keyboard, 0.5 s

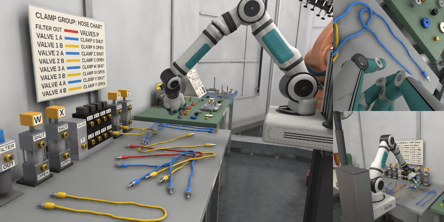R 52 286 1236, 14 75 64, 93 13 -35, 26, tips 0 -20 146, -20 7 93, 12 16 146, -13 18 147, 12 4 124. Base. Camera 393, 0 22 98, 100 -1 0

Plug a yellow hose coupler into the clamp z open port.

> d30 f7 s27 k9 e13 l5
